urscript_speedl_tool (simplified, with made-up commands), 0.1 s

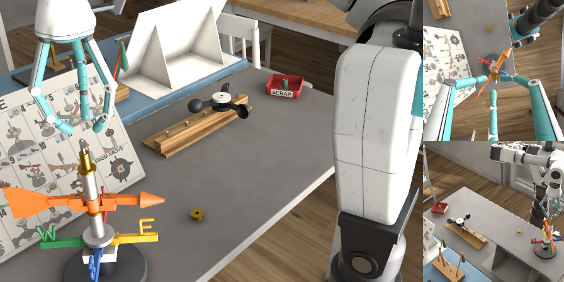R -201 381 628, 0 100 0, 10 0 -99, 35, tips 0 -24 200, 21 12 200, -21 12 200. Base. Camera 1462, 0 55 83, 100 0 0

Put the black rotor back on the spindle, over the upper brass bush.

speedl(in_tool([0.131, -0.234, 0.029, -0.01, 0.00, -0.25]), a=5)
rq_move(197)
set_thumb([0.000, 0.000, 0.000])
set_index([0.013, 0.008, 0.001])
set_middle([0.000, 0.000, 0.000])
set_base([0.000, 0.000, 0.00])
